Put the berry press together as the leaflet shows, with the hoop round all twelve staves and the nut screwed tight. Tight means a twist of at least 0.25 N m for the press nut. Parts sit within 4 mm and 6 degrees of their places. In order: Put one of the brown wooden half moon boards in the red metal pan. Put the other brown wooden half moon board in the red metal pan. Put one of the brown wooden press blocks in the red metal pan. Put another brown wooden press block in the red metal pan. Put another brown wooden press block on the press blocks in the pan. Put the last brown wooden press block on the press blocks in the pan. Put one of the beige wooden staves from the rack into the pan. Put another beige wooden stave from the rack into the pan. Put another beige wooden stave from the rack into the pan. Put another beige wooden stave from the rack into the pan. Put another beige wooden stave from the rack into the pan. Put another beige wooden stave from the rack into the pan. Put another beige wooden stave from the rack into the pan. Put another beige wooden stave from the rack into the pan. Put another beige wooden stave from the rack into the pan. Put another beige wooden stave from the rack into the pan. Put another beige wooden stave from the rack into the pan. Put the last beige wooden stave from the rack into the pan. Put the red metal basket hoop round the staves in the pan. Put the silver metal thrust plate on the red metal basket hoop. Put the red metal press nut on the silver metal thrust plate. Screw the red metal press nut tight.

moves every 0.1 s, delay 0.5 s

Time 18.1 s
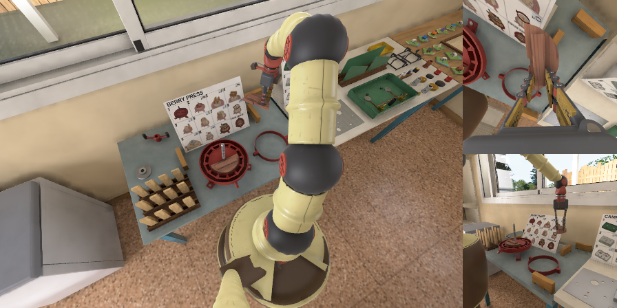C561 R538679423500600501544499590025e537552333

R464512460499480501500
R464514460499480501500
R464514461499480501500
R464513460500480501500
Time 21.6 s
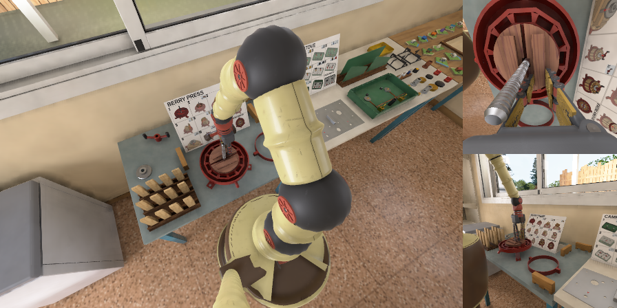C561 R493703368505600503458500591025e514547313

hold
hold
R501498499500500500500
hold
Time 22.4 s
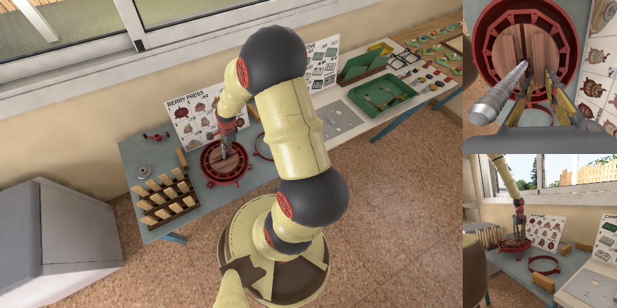C561 R493706369500600499457500590025e516549317

hold
hold
hold
hold
R501499499
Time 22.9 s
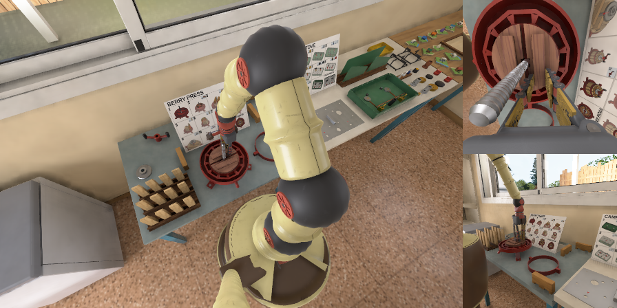C561 R493706369500600499457500590025e516549317

hold
hold
R500486500501501500500
R500472501501500500500
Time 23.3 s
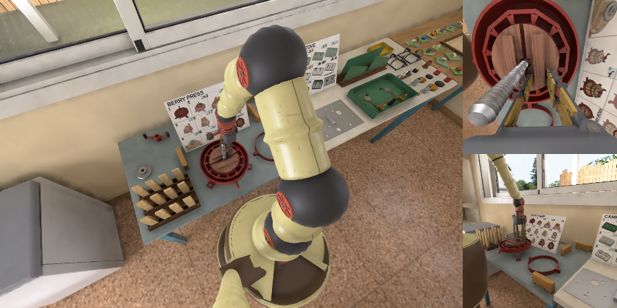C561 R493706369500600499457501590035e516549317

R500456500501497500500
R500447499500493500511
R498442499499489500500
R496442497499485500500
R492444497499478500500
R488448497499471500500
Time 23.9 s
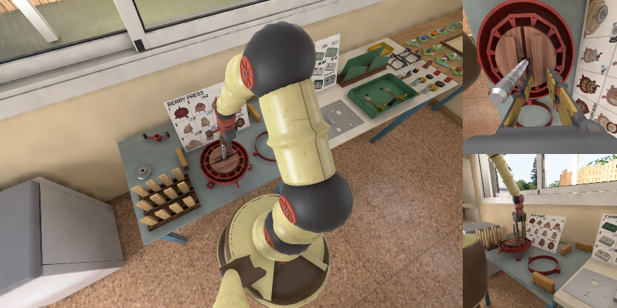C561 R493696369500600500456500590035e518543310

R484466497499463500500
R482487497499457500500
R480504496499454499500
R480512496499453500500
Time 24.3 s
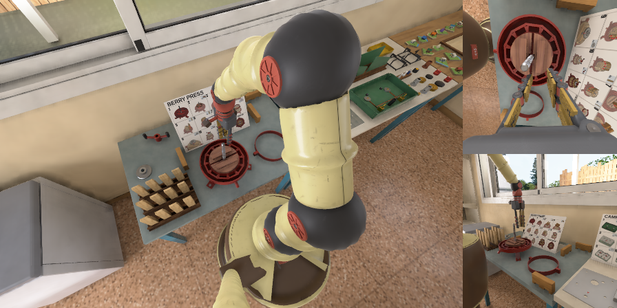C561 R491673368499600501438499578038e523534296

R481516495500453500500
R482516495500453501500
R482516494500453501500
R482516495500454501500
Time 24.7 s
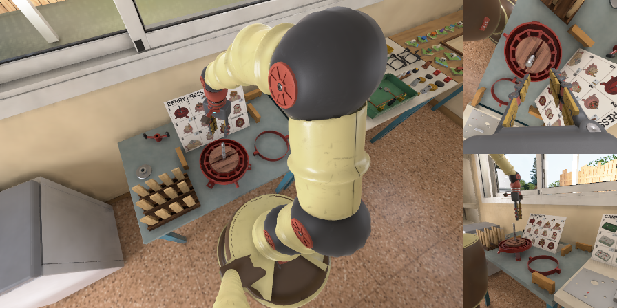C561 R483665366500600500405500531046e522533293

R481517496500454501500
R481516496500453501500
R481517495500453501500
R482517495500453501500
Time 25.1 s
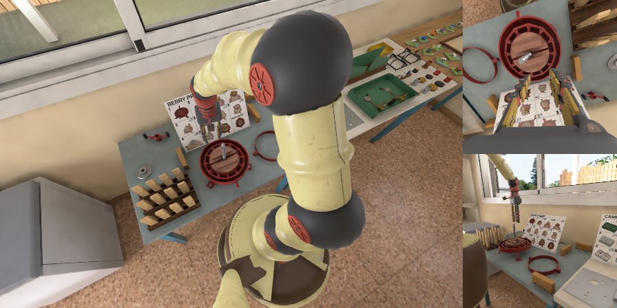C561 R476672363501600499407500464046e517535297

R482517495500454500500
R482517495500454500500
R481517495500453501500
R481516496500453501500
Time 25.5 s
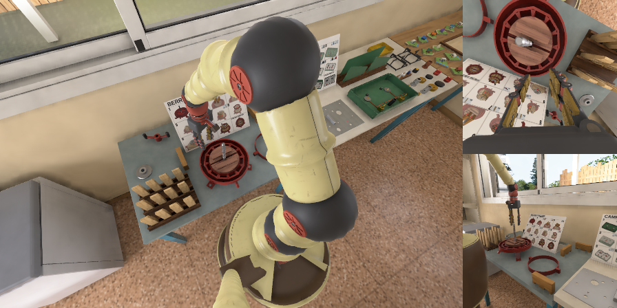C561 R468680362501600499450500414046e511539301

R482516496500454501500
R482516495500454501500
R481517495500453501500
R481518494500453501500
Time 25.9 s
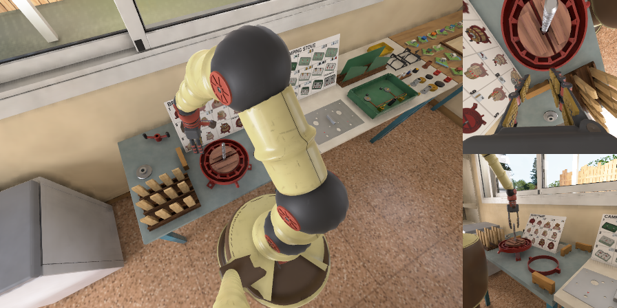C561 R461688360502600500514499401046e505543305

R481518495500453501500
R481518495500454501500
R481516496500455501500
R484515495500458501500
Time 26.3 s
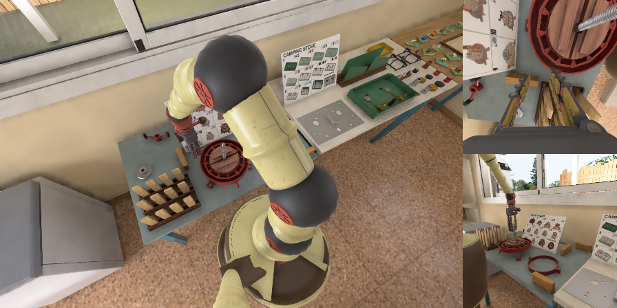C561 R453695360501600500573499432046e498548308

R487512496500463501500
R490510496500470501500
R493507497500478501500
R495504498500485501500
